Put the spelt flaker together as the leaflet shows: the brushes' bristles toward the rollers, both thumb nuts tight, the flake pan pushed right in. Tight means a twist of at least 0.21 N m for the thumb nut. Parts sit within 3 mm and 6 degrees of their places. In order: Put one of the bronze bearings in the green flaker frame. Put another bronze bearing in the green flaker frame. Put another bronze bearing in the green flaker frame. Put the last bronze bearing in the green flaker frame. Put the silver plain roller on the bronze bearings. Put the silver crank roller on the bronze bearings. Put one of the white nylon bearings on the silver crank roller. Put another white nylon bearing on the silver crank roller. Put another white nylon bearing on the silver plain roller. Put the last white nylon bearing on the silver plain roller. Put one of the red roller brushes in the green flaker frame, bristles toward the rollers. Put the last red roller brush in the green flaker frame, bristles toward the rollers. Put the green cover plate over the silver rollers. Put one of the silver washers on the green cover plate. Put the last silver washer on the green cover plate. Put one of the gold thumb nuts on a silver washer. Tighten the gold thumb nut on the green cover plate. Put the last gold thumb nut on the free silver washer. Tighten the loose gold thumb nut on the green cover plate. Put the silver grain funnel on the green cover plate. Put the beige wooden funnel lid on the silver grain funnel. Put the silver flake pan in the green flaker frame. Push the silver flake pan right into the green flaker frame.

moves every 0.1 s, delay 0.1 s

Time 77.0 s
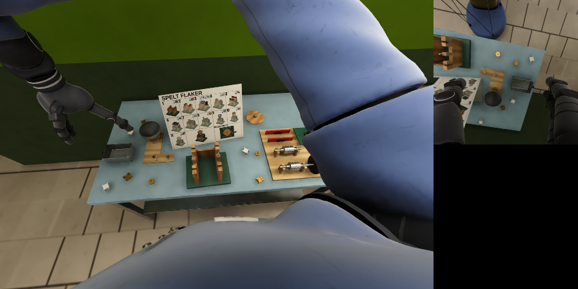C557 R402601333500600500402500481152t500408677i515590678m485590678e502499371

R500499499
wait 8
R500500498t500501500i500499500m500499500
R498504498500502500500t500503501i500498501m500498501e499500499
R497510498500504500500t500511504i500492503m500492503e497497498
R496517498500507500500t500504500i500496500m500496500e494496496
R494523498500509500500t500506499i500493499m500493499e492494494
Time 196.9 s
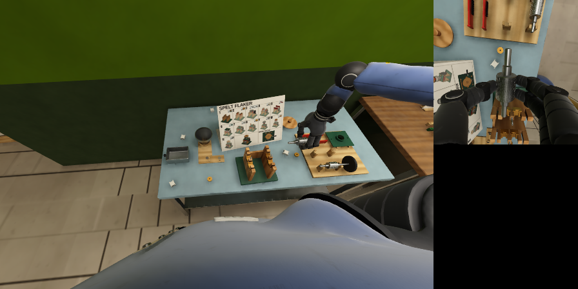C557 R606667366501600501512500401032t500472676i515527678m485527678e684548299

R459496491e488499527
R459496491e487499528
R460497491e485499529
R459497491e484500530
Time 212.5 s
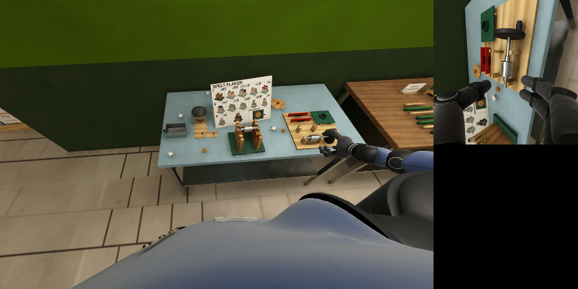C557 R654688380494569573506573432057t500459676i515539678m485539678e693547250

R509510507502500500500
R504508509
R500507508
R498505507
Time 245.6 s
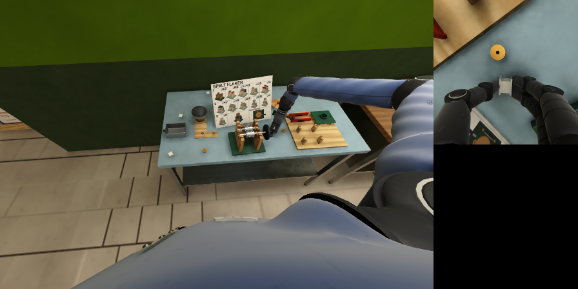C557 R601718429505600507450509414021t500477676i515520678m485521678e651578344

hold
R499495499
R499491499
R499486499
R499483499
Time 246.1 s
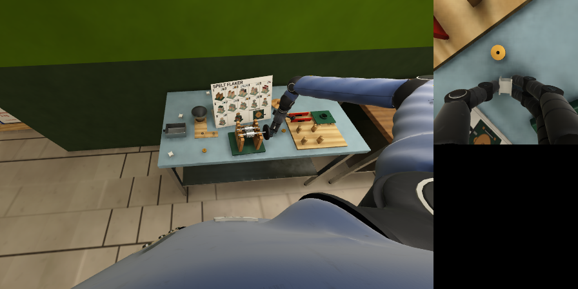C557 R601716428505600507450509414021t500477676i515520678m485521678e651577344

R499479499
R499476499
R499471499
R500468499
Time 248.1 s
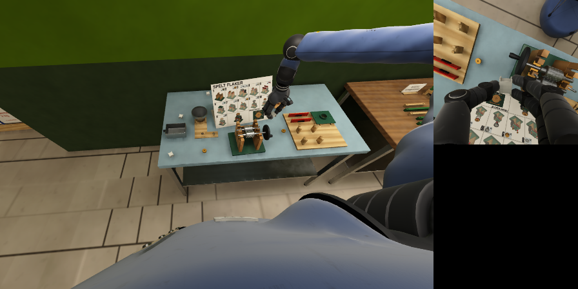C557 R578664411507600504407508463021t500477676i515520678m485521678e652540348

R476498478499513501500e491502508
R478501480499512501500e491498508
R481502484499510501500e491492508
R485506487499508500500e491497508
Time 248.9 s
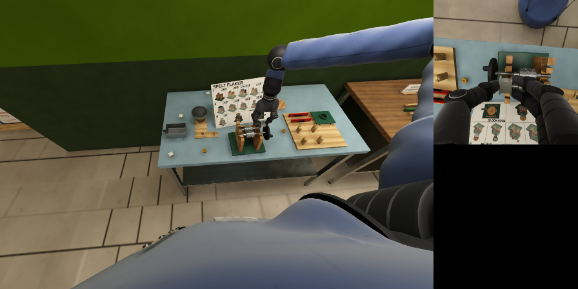C557 R564669398507600500401507491021t500477676i515520678m485521678e646540354

R498513499e498508502
R499512499500500500500e499510501
R499510498e499507501
R499509498e500509500
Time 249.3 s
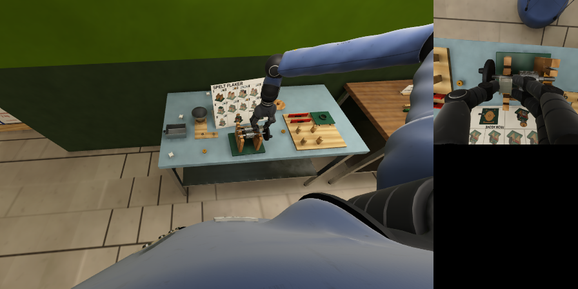C557 R563677398506600500401506491021t500477676i515520678m485521678e644544356

R498503500e501504500
R499504498
hold
hold
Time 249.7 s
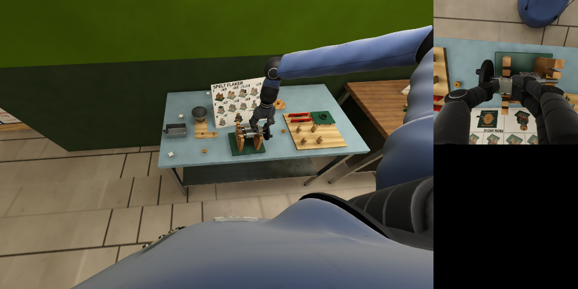C557 R563680398506600500401506491021t500477676i515520678m485521678e643546356

hold
hold
R500499499
R500500498
R499501498501500499500
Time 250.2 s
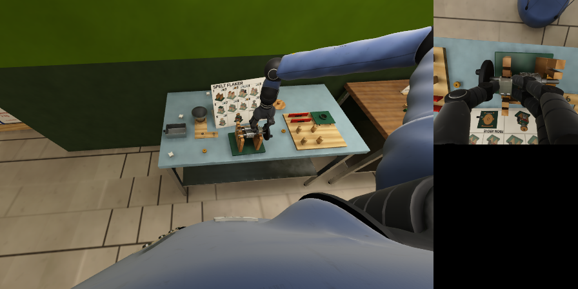C557 R563681398506600500401506491021t500477676i515520678m485521678e643546356

R499501498
R499501498
hold
R499499499
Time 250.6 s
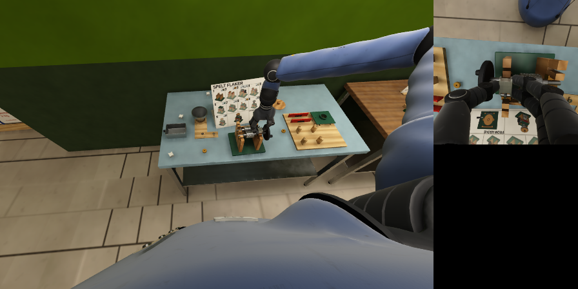C557 R563682398507600500401507491021t500477676i515520678m485521678e643546356

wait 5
R499499499
R499500499
R499500499
R499500499i500493497
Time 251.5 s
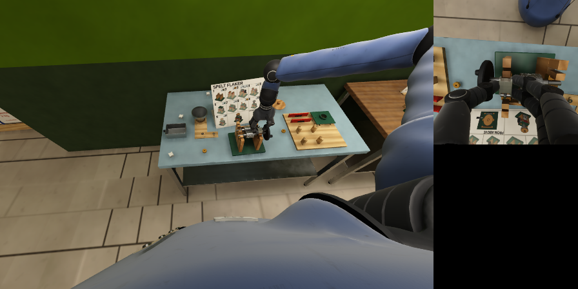C557 R563682398507600500401507491021t500477676i515520678m485521678e643547357

R499500498
R499500498
R499500498
R499501499
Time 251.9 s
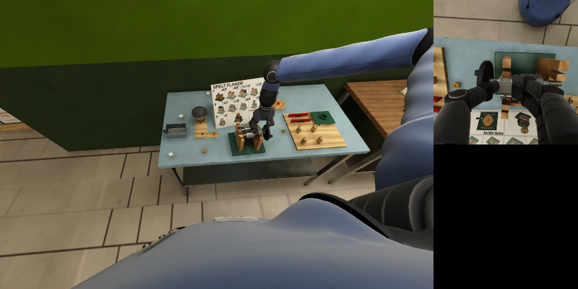C557 R563683398507600500401507491021t500477676i515520678m485521678e643547357

hold
R499500499
R499500499
R499500498
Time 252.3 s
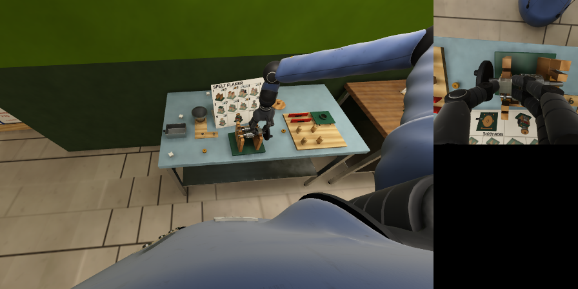C557 R563684398507600500401507491021t500477676i515520678m485521678e643547357

R499500498
hold
R499500499
hold
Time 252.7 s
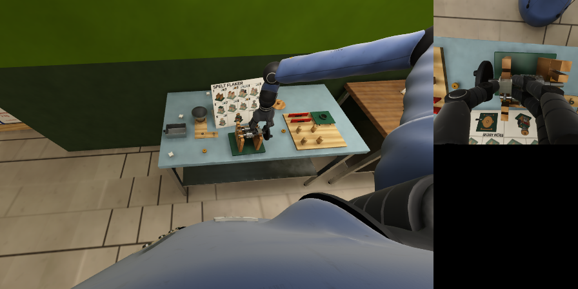C557 R563684398507600500401507491021t500477676i515520678m485521678e643548357

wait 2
Rt500503499i500497499m500497499
R499497499t500499500i500499500m500499500
Rt500498500i500501500m500502500
Rt500497500i500503500m500503500
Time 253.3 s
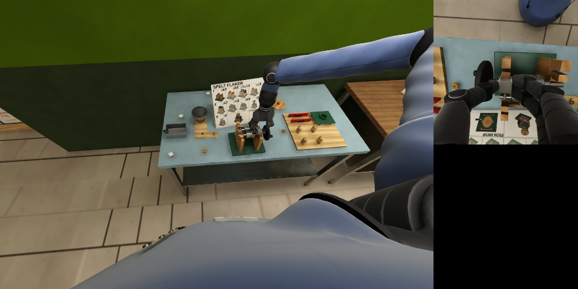C557 R563684398507600500401507491023t500476676i515521678m485522678e642548357

hold
Rm500502500
hold
Rt500498500
hold
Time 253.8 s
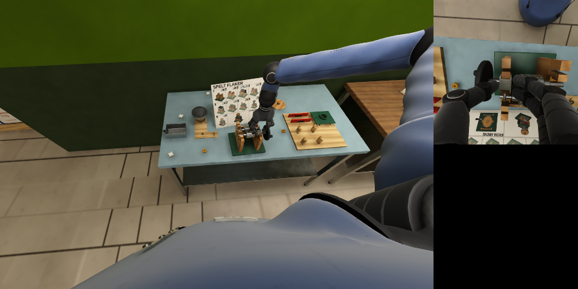C557 R563684398507600500401507491027t500475676i515523678m485525678e642548357

hold
hold
R499494498
R499489498
R499484498501499501500
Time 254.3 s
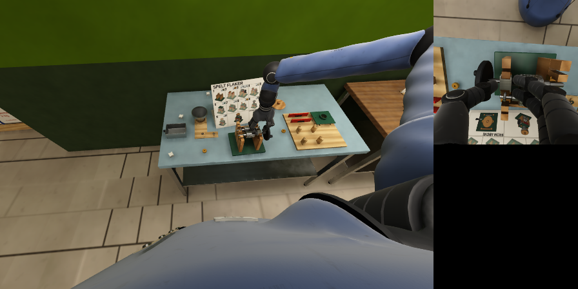C557 R563684398507600500401507491028t500474676i515523678m485525678e643548357

R499480498500498501500t500500501i500501500
R499474498500498501500i500502500
R496470499500498502500m500501500e506486494
R491472498499498502500e503486497
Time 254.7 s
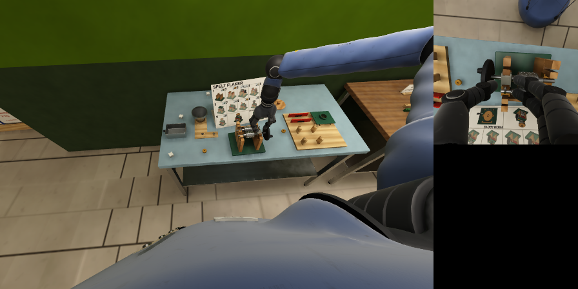C557 R563676397506600501401506489029t500473677i515524678m485525678e645544354

R483475497499497501500t500499500i500502500m500502500e496489503
R469484495500496500500e485494513
R457492494500496500500t500498500i500502500m500502500e473498522
R450498493500495500500i500502500e466501526
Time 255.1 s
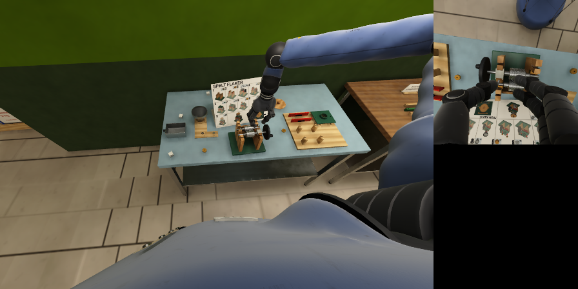C557 R555665397503600501401504485031t500472677i515526678m485526678e643538356

R449501492500495500500t500498500i500502500m500502500e463503526
R450499492500495500500i500502500m500502500e463502524
R450498492500495500500t500497500i500502500m500503500e462502523
R450499492500495501500i500502500e459503522
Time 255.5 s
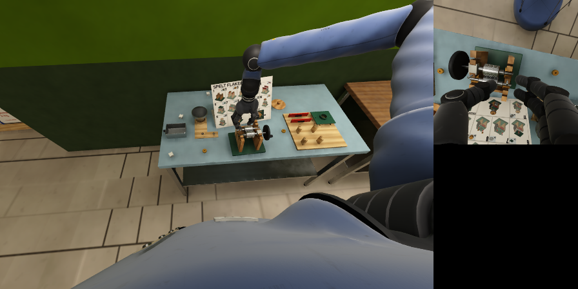C557 R534665394504600502403504477035t500470677i515528678m485528678e627538368

R449499493500495501500t500497500i500502500m500502500
R449501492500495500500i500502500
R450503492500495500500
R450503493500495501500e457505515
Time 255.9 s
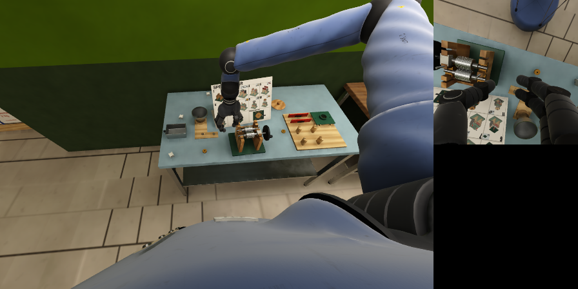C557 R513667392504600501405504470041t500467677i515530678m485531678e608540378

R452507491500495500500e457506515
R452510490500495500500e455510513
R451510491501495501500
R452515490500495500500
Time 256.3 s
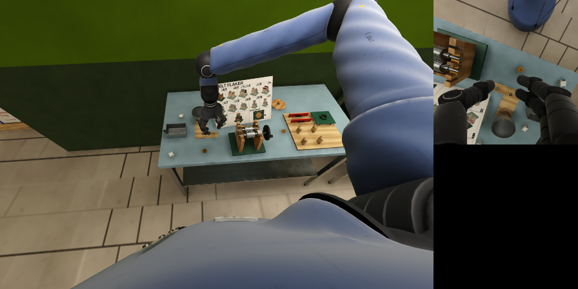C557 R492669389504600502407504463042t500467677i515531678m485531678e587542385

R451511492500495500500
R451513491500495501500e454512506
R452512490501495501500
R452511491501495501500
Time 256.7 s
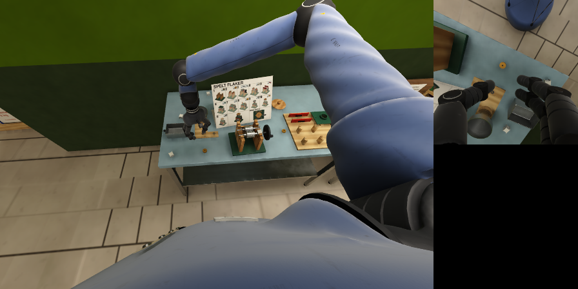C557 R471675385503600501410504456042t500467677i515531678m485531678e567547388

R452511491501495500500
R452513491500495500500e452512498
R451513491500495501500e453511496
R453512492501496501500
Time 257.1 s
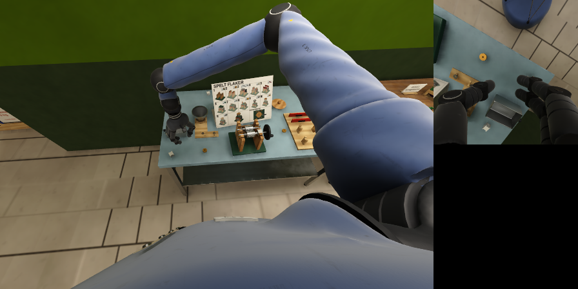C557 R451680382504600501414504450042t500467677i515531678m485531678e545551389

R457513492501496501500
R466519493501496500500
R476522495
R485526496501499501500
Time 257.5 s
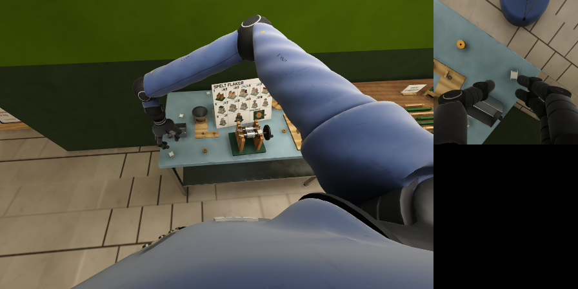C557 R433688380504600502417504444042t500467677i515531678m485531678e528558386

R492527498
R496525498e493517496
R497522498e493514496
R497519498
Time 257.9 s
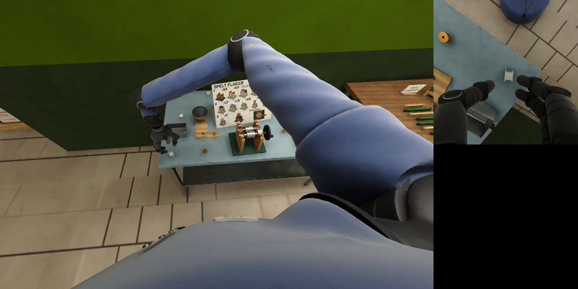C557 R428700379503600502418504444042t500467677i515531678m485531678e522566384

R497516498
R497511498
R497507498
R498503499500500500500
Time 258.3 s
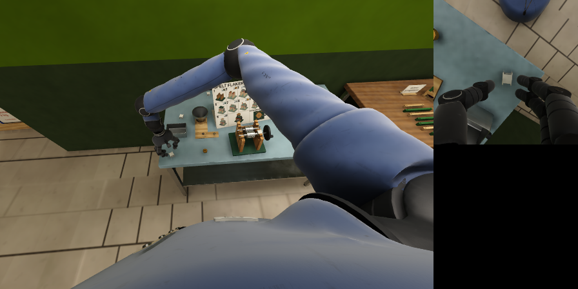C557 R427708379503600502418504444042t500467677i515531678m485531678e520571382

hold
hold
R500499498
hold
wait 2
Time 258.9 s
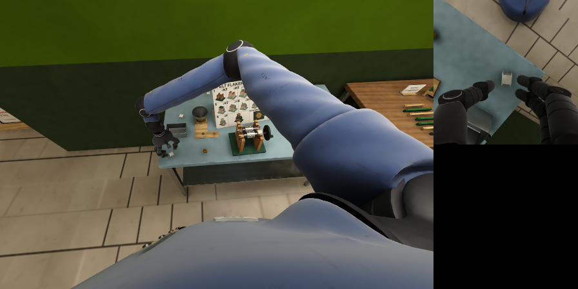C557 R427709379503600502418504444042t500467677i515531678m485531678e520572382

R500500499
hold
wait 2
R499501498
R499504498t500502500i500499500m500499500
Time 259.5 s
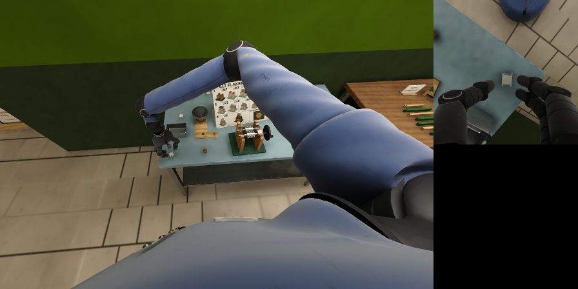C557 R427709379503600502418504444042t500467677i515531678m485531678e520572382

R498507499500501500500
R498509500
R498511499500501500500i500498500m500499500
R499512499500501500500
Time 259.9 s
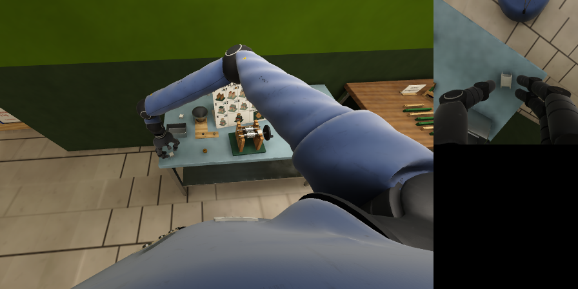C557 R427713379503600502417503444039t500469677i515531678m485530678e519574382

R499511499
R499509499
R499507499
R500506499
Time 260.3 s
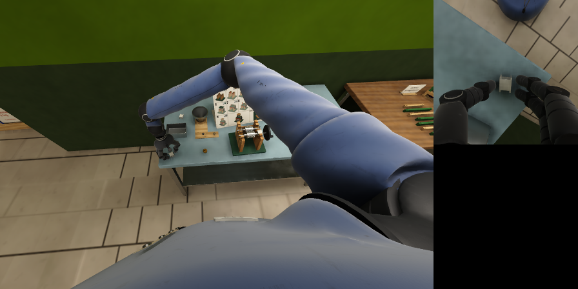C557 R427718379503600502417503445038t500469677i515529678m485529678e518578380

R500505499
R500503499
hold
hold
